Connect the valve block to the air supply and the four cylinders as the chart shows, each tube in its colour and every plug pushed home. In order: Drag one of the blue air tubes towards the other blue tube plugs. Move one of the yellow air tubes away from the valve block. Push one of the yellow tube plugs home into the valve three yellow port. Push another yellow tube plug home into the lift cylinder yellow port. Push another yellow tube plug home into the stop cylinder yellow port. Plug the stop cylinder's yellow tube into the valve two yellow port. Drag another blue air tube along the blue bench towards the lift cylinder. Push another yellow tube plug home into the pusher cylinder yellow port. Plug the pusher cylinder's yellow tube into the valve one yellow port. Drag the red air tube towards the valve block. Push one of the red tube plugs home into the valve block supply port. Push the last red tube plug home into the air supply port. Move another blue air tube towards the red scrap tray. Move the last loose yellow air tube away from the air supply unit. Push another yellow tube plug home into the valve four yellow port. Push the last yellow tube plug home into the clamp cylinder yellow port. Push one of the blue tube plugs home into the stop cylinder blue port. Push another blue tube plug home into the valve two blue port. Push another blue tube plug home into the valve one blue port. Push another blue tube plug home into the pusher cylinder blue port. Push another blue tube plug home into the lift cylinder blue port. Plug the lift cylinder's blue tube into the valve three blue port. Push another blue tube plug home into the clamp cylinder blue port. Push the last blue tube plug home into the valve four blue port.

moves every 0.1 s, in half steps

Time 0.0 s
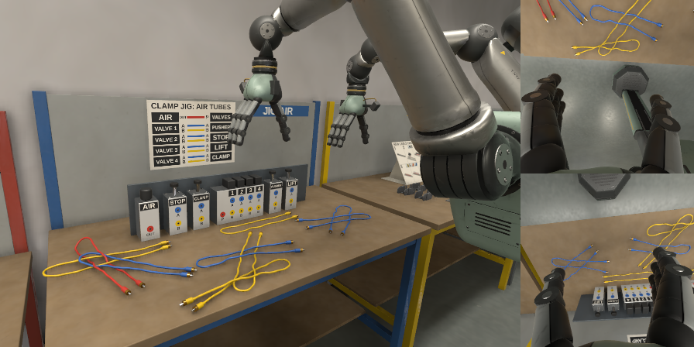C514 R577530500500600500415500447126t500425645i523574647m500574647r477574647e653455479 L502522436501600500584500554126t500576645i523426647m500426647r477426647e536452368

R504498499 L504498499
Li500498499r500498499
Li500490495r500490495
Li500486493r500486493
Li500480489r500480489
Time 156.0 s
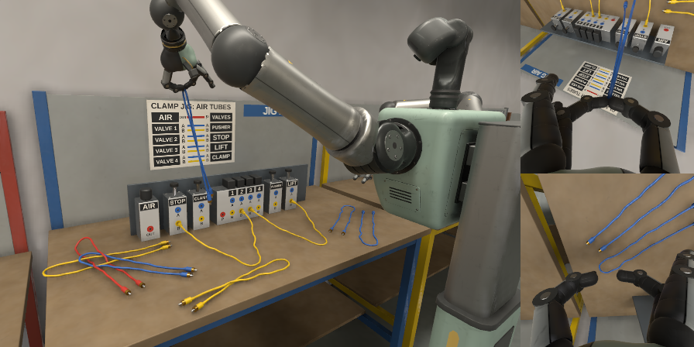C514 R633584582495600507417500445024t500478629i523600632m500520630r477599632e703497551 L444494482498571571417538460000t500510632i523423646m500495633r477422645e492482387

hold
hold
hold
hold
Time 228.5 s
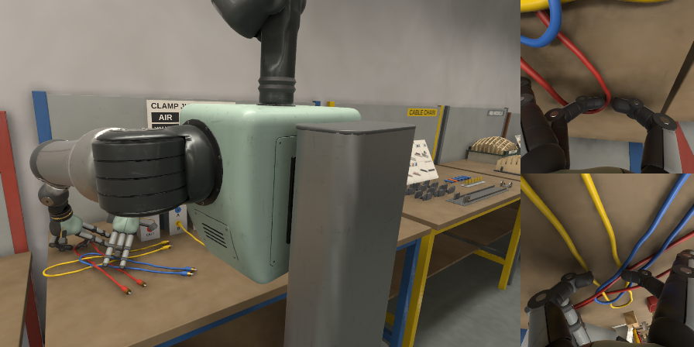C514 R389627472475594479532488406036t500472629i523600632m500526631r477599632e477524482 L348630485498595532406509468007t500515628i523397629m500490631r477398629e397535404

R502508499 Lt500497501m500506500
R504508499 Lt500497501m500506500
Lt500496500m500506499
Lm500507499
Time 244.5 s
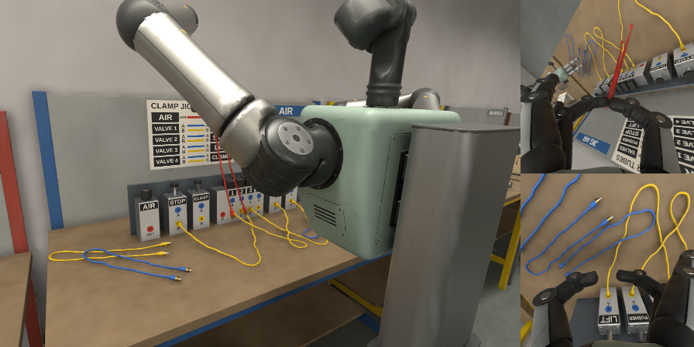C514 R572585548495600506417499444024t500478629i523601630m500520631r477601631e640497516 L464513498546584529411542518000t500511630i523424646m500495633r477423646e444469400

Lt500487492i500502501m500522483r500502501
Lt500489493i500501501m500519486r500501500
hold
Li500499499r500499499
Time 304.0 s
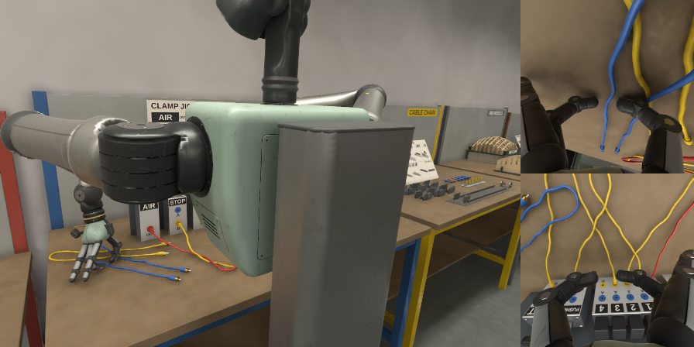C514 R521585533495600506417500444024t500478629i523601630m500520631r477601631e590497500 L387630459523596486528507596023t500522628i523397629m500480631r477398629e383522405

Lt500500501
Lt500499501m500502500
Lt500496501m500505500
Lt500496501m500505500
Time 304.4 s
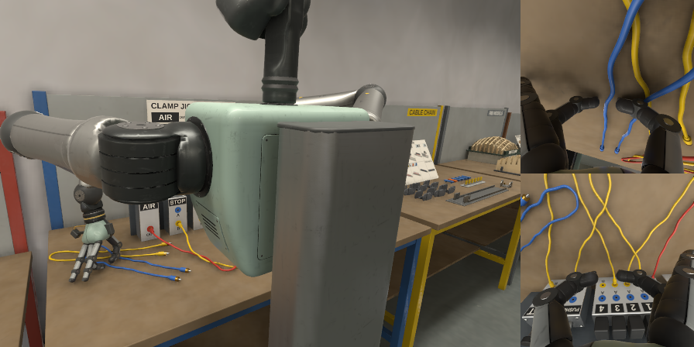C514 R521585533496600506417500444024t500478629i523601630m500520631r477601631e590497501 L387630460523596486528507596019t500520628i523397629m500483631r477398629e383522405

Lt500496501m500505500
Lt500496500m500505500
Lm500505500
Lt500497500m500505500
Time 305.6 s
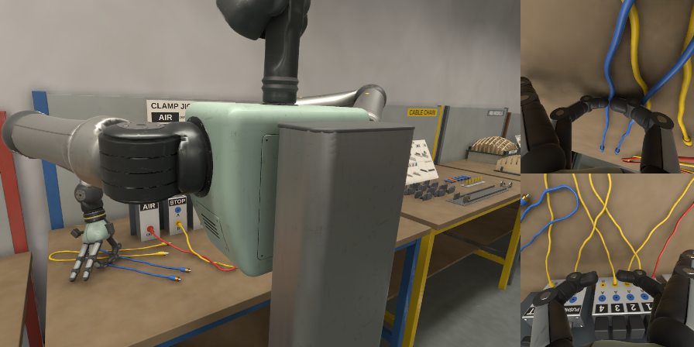C514 R521585533495600506417500444024t500478629i523601630m500520631r477601631e590497500 L387630460522596486528508596000t500512630i523397629m500494632r477398629e383522406

Lt500488492i500504503m500519485r500504504
Lt500482487i500507506m500528475r500506505
Lt500480485i500507506m500530472r500506505
Li500506505r500506505
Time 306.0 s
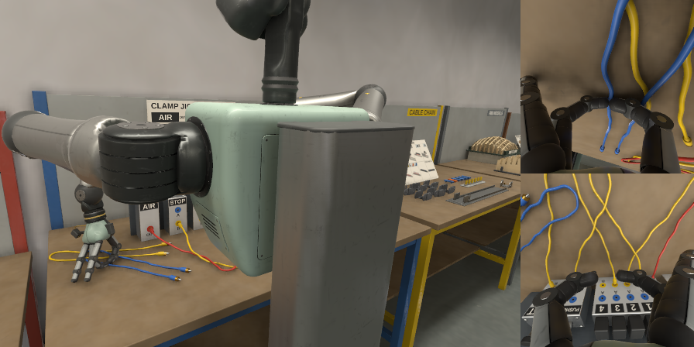C514 R521585533496600506417500444024t500478629i523601630m500520631r477601631e590497500 L387630460522596485528508596000t500512629i523403634m500495631r477403634e383522406

Li500506505r500506505
Li500507505r500507505
Li500507505
hold
Lr500504502
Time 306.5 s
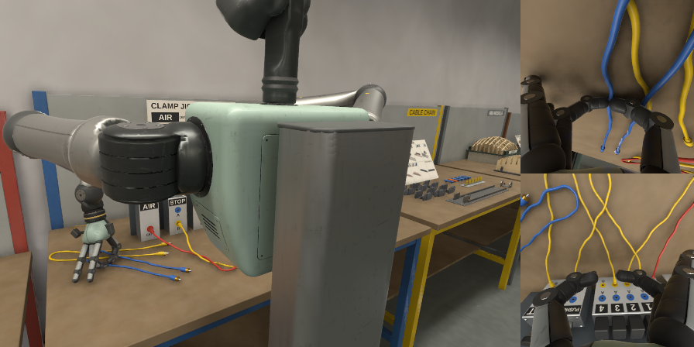C514 R521585533496600506417500444024t500478629i523601630m500520631r477601631e590497500 L387630460522596485528509596000t500512629i523405636m500495631r477411640e384522406

Li500506504r500505503
Lr500505503
Li500507505r500505503
hold
Lr500502501
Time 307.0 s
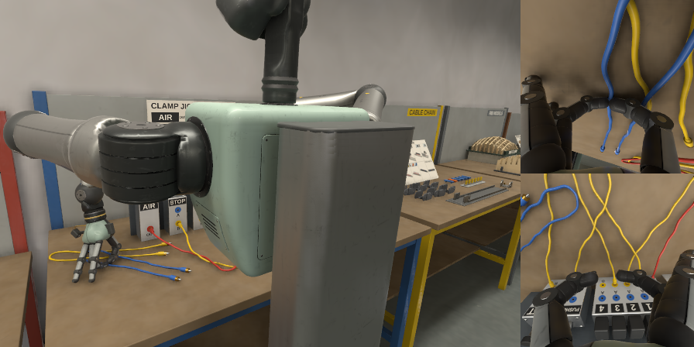C514 R521585533496600506417500444024t500478629i523601630m500520631r477601631e590497500 L387630460522596485528509596000t500512629i523406636m500495631r477417643e384522406

L501500496i500505504
L501482496497500499500r500501500
L501460491496498499500m500530473
L497446471496488501500r500501500
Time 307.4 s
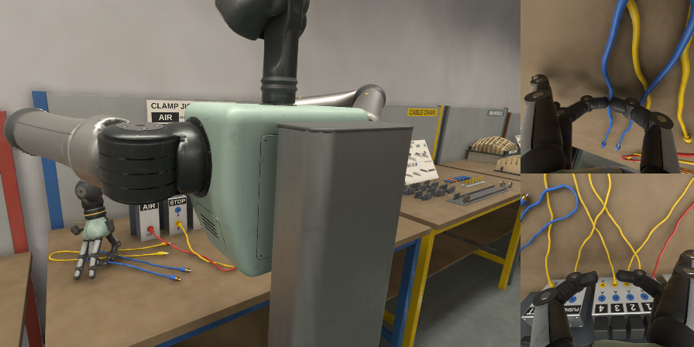C514 R521585533496600506417500444024t500478629i523601630m500520631r477601631e590497500 L387626459522596483527511596000t500511629i523412641m500495631r477419644e384519407

L494448447496476501500t500483488i500501500m500527478r500503501
L489464426496466499500t500486491i500501501m500523483r500506503
L489482413497462499500t500489493m500519487
L494494409499460498500i500498499m500518487
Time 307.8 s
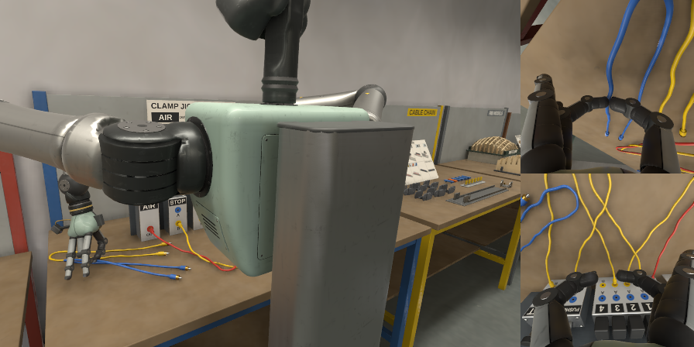C514 R521585533495600506417500444024t500478629i523601630m500520631r477601631e590497500 L385619447524596485508514599000t500512630i523415643m500495632r477422645e375515388

L502496413499458498500i500498498m500518487r500501500
L512496412499458498500i500498498r500499499
L520496412500458500500
L526498416500458500500
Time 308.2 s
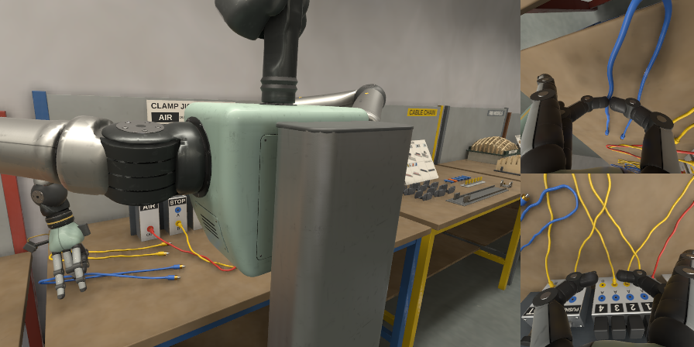C514 R521585533496600506417500444024t500478629i523601630m500520631r477601631e590497500 L387618426529596495473513595000t500512630i523416643m500495632r477424646e370518362

L533502418499458498500i500495497
L540504422499458498500r500499500
L547504424499458498500
L553506429500460500500
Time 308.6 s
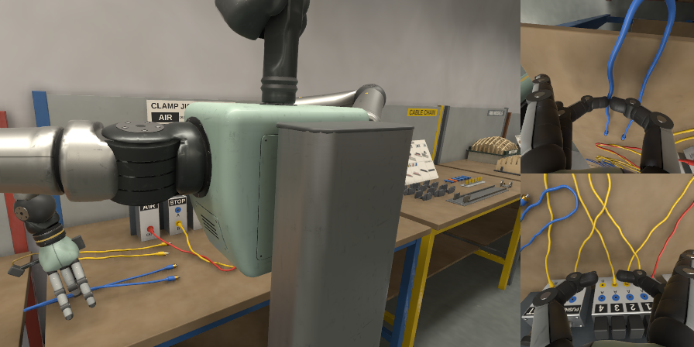C514 R521585532496600506417500444024t500478629i523601630m500520631r477601631e590497501 L395619409529596504445514582000t500512630i523413641m500495632r477422645e373522338

L559510433500460500500
L566514443499462498500
L568518451499464498500
L565524461499468498500
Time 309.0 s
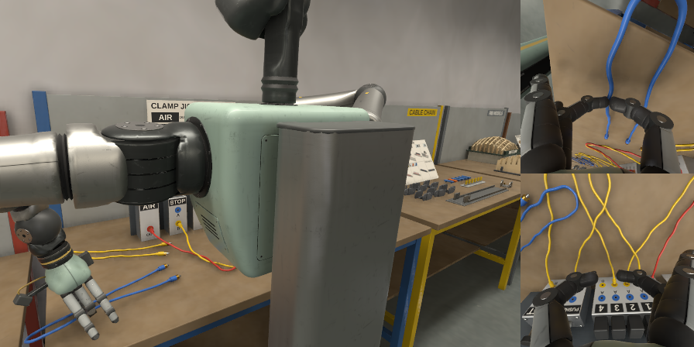C514 R521585532496600506417500444024t500478629i523601630m500520631r477601631e590497501 L407621398528595511425514565000t500512630i523412641m500495632r477422646e380526320

L560528471499474498500
L543528482500482500500
L525524492500490500500
L511514496
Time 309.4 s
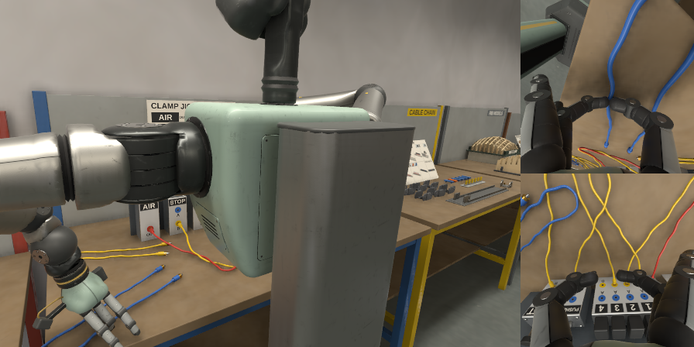C514 R521585532496600506417500444024t500478629i523601630m500520631r477601631e589497501 L418628393525595516415514550000t500512630i523412640m500495632r477422646e381527317

hold
L501500497
hold
Lt500489493m500517488r500500499
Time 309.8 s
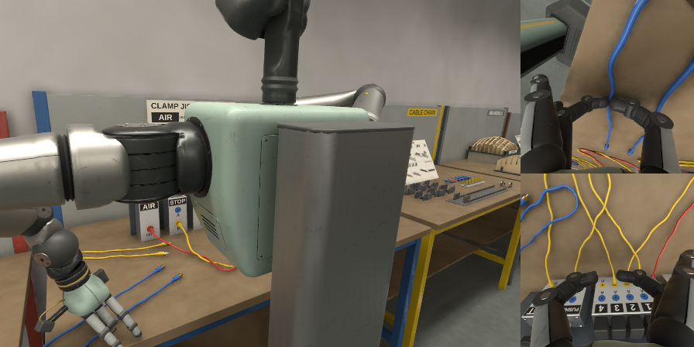C514 R521585532496600506417500444024t500478629i523601630m500520631r477601631e589497501 L419629393526595516415515550000t500512630i523412640m500495632r477422646e381528317

Lt500495495i500496497m500509492r500493496
Lt500506499i500492494m500492497r500483490
Lt500514500i500487490m500481498r500476485
Lt500516501i500487490m500479499r500483489
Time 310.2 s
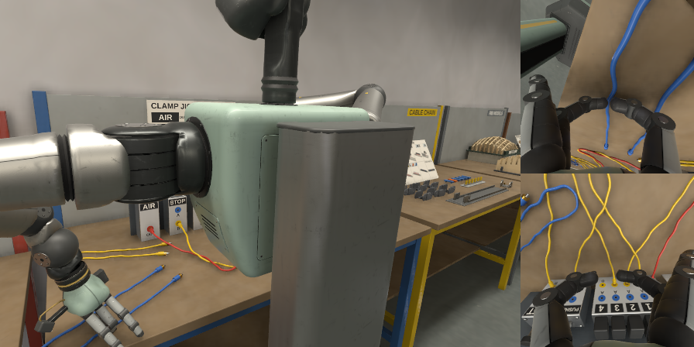C514 R521585533496600506417500444024t500478629i523601630m500520631r477601631e590497501 L419629393526595516415515550007t500516629i523407637m500490630r477409638e381528317

Lr500489492
Lt500506501i500496496m500493501
Lt500502500i500497497r500497497
Li500497497
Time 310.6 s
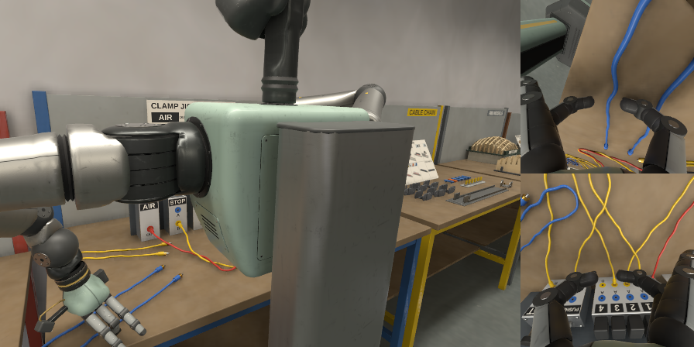C514 R521585532496600506417500444024t500478629i523601630m500520631r477601631e590497501 L419629393526595516415515550034t500527630i523400632m500475631r477398630e381528317

Lt500500499i500497498r500499499
hold
Li500497497
Li500498498
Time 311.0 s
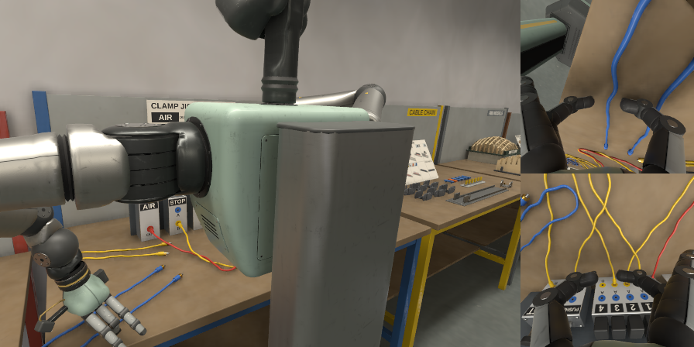C514 R521585533496600506417500444024t500478629i523601630m500520631r477601631e590497501 L419629393526595516415515550034t500527629i523399630m500475631r477397629e381528317

hold
hold
hold
L502496499
L502478499501502502500
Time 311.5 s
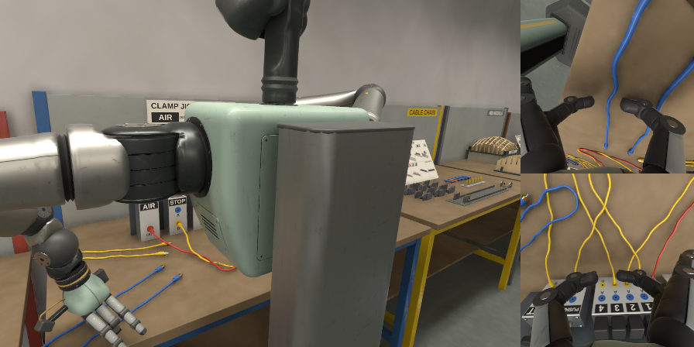C514 R521585533496600506417500444024t500478629i523601630m500520631r477601631e590497501 L419628393526595516415515550034t500527629i523398629m500475631r477397629e381528317

L499458503499504503500
L483442518497512503500
L463434541495520504500
L441448565495526504500
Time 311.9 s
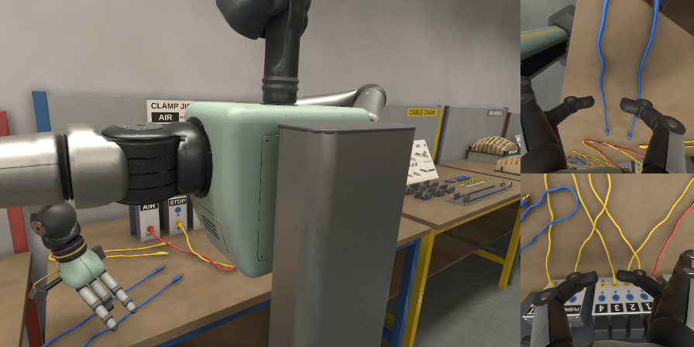C514 R521585532496600506417500444024t500478629i523601630m500520631r477601631e589497501 L413616399524596511421513559034t500527629i523397629m500475631r477397629e379526321

L427468580494530506500e458472606
L419476589494532508500
L417478589494532508500
L422482585494530508500
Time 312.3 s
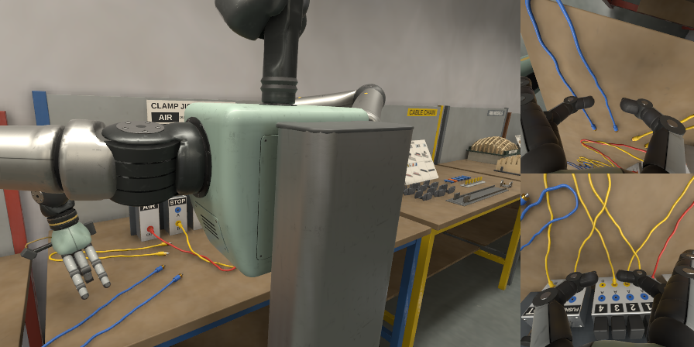C514 R521585533496600506417500444024t500478629i523601630m500520631r477601631e589497501 L394611418521598501436513576034t500527629i523397629m500475631r477397629e372520344

L422484585497530509500e493458618
L420490586497532509500e500460620
L415496590497532511500e509470623
L420506586497530509500
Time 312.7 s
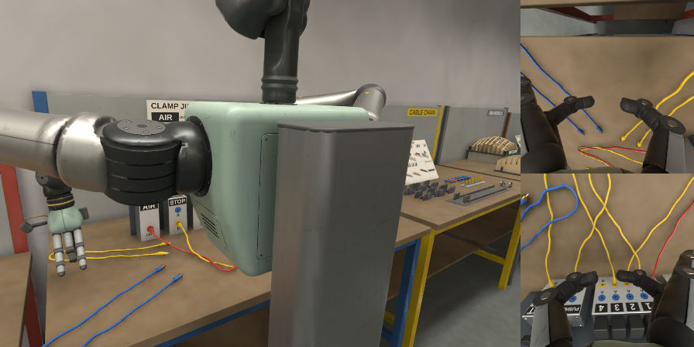C514 R521586532496600506417500444024t500478629i523601630m500520631r477601631e590497501 L376610437514599494455512589034t500527629i523397629m500475631r477397629e371512369

L416508587499530511500
L422510584499530511500
L426512578499530511500
L434512569499526509500
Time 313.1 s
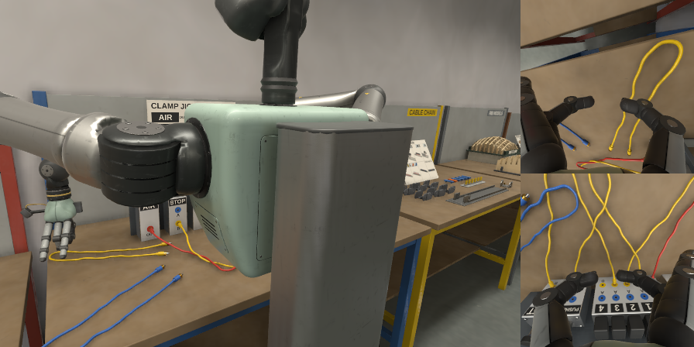C514 R521585533496600506417500444024t500478629i523601630m500520631r477601631e590497500 L359612456507599490476511596034t500527629i523397629m500475631r477397629e378513395

L448514554501522508500
L467522534502518508500
L481524514502512506500
L494516500
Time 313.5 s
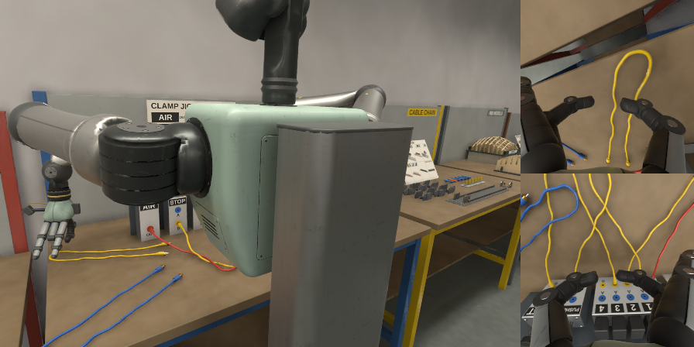C514 R521585533496600506417500444024t500478629i523601630m500520631r477601631e590497500 L352616463502599490487510599034t500527629i523397629m500475631r477397629e385517408

L499506496501502502500
hold
hold
hold
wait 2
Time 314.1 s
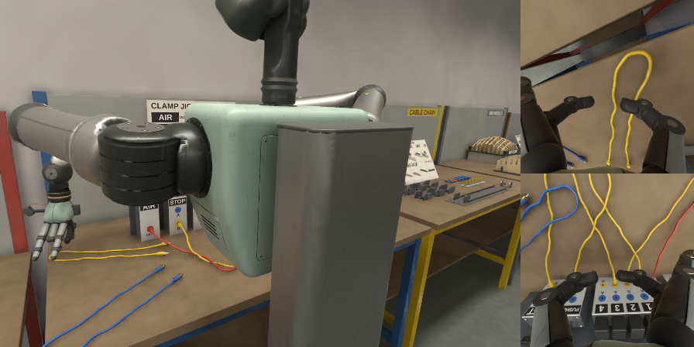C514 R521585533496600506417500444024t500478629i523601630m500520631r477601631e590497500 L352616463501599490487510599034t500527629i523397629m500475631r477397629e385518408

L503498495
hold
hold
hold
L500514500t500497500m500504499
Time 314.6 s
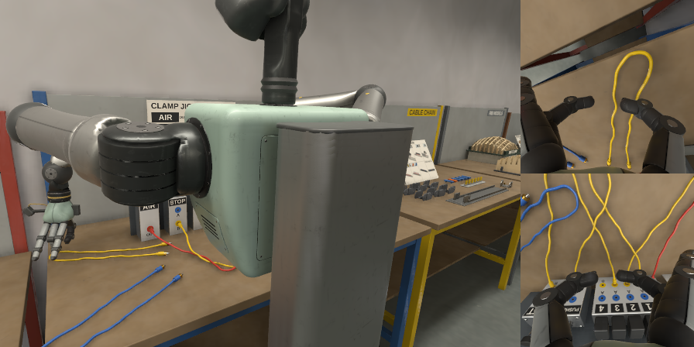C514 R521585533496600506417500444024t500478629i523601630m500520631r477601631e590497500 L352616463501599490487510599034t500527629i523397629m500475631r477397629e385517408

L499530504t500495500m500505499
L499542504m500505500
L499544504500498500500t500498499i500501501m500504498r500501501
L501540502t500493497i500505504m500512495r500504504
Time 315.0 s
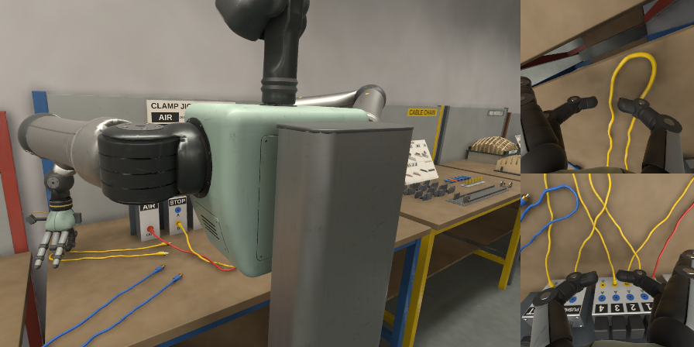C514 R521585533496600506417500444024t500478629i523601630m500520631r477601631e590497500 L352625464501599490487510599025t500523629i523397629m500480630r477397629e387524412

L502534499500500500500t500499500i500499500m500500501r500501500
L503524497t500499500i500499500m500503500r500501500
L503516495t500501502i500497498m500494503r500498498
L501506496t500501501
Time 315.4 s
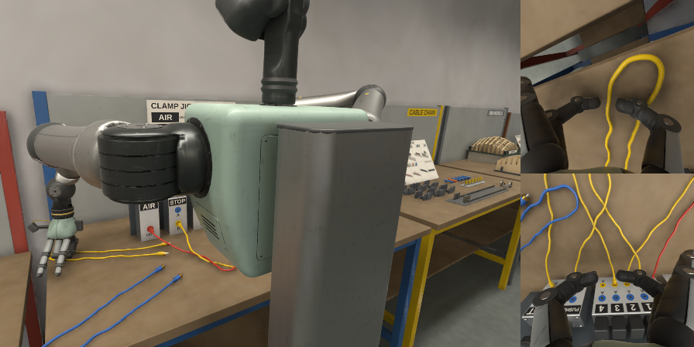C514 R521585533496600506417500444024t500478629i523601630m500520631r477601631e590497500 L352630465501599489487511599019t500520628i523397629m500483630r477400631e389528414

hold
Lt500503502
hold
Lt500500502m500502500
Lt500496502m500505500
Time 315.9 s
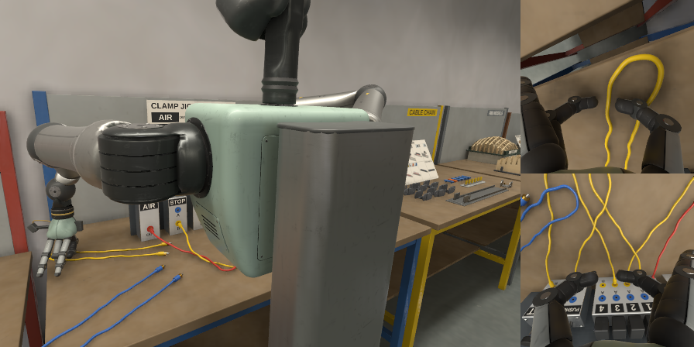C514 R521585533496600506417500444024t500478629i523601630m500520631r477601631e590497500 L352630465501600490487510599021t500519627i523397629m500481631r477397629e389528414

hold
Lm500505500
Lt500498501m500505500
Lt500498501m500505500
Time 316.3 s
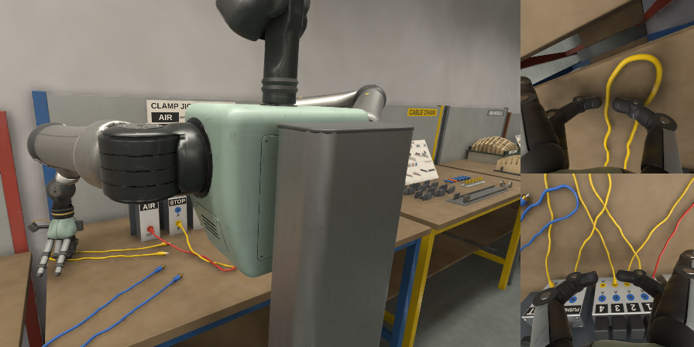C514 R521585533496600506417500444024t500478629i523601630m500520631r477601631e590497500 L352630465501600490487510599012t500516628i523397629m500486631r477397629e389528414

Lt500498501m500505500
Lt500497501m500505500
Lt500497501m500505500
Lt500497501m500505500
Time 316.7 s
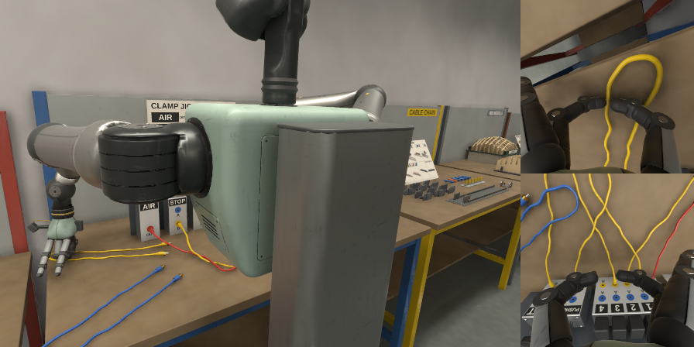C514 R521585533496600506417500444024t500478629i523601630m500520631r477601631e590497500 L352630465501600490487510599003t500513628i523397629m500492631r477397629e389528414

Lt500497501m500505500
Lt500497501m500505500
Lt500496501m500506500
Lt500501500m500502499
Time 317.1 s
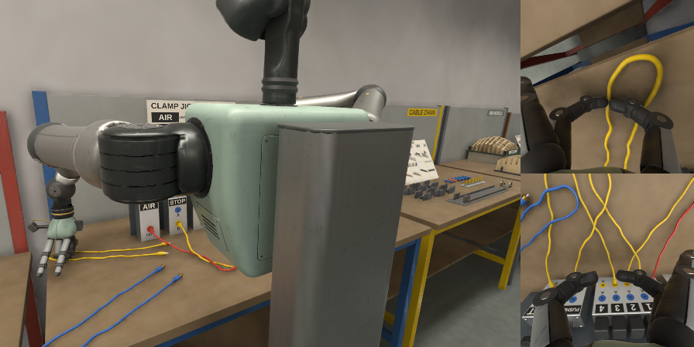C514 R521585533495600506417500444024t500478629i523601630m500520631r477601631e590497500 L352630465501600490487510599000t500512629i523397629m500494632r477397629e389528414

L502506493t500493496i500501501m500513491r500503502
Lt500485490i500504504m500524481r500506505
Lt500480486i500506505m500530473r500506505
Li500507506r500506505
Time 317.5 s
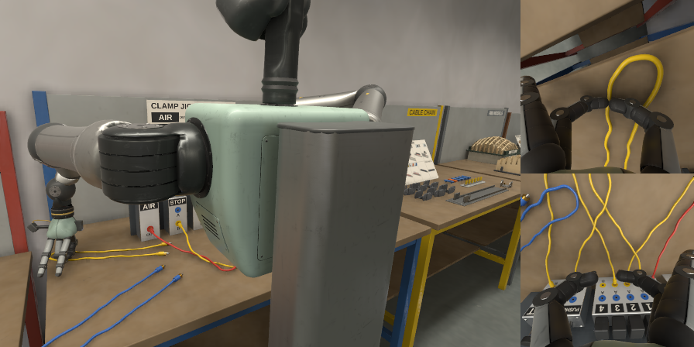C514 R521585533495600506417500444024t500478629i523601630m500520631r477601631e590497500 L352630465501599490487510599000t500511629i523402633m500495631r477403633e389528414

Li500506505r500506505
Li500506505r500507505
Li500507505r500507504
Lr500507504
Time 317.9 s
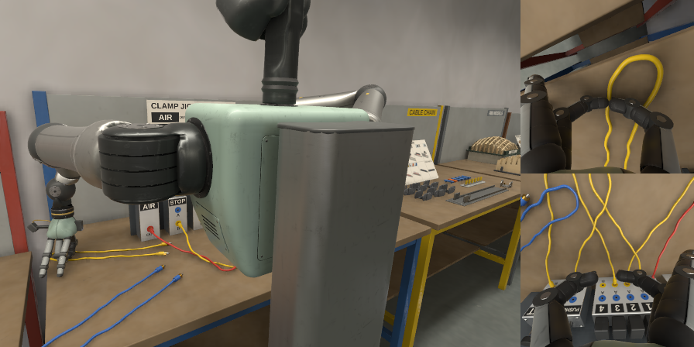C514 R521585533496600506417500444024t500478629i523601630m500520631r477601631e590497500 L352630465501599490487510599000t500511629i523409638m500495631r477411639e389528414

Lr500507504
Li500503502r500507504
Li500503502r500507504
Lr500507504
Lr500507504
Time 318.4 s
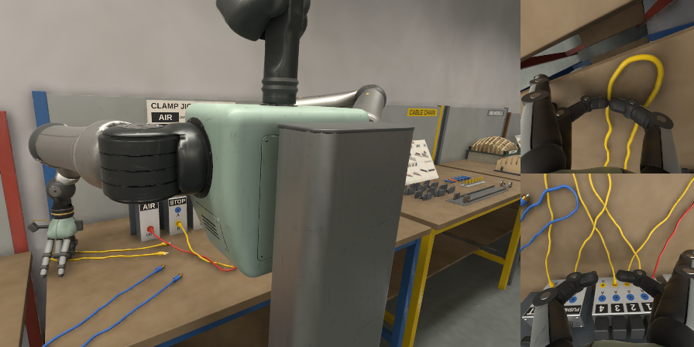C514 R521585533496600506417500444024t500478629i523601630m500520631r477601631e590497500 L352630465501599490487510599000t500511629i523413641m500495631r477415642e389528414

L501504491
L503490484497498499500r500506503
L505472475497496499500
L509448468497492499500t500480485r500503501
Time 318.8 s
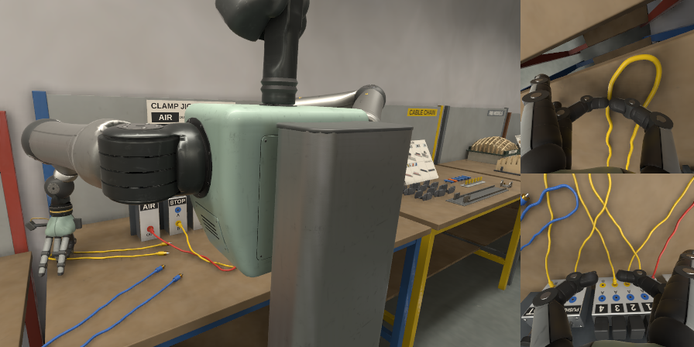C514 R521586533496600506417500444024t500478629i523601630m500520631r477601631e590497500 L352626462502599488484512598000t500511629i523413641m500495632r477421645e388526412

L513432460496490499500r500502501
L516428457494486500500m500530472
L520428456493482498500
L523432453495480497500e482450455
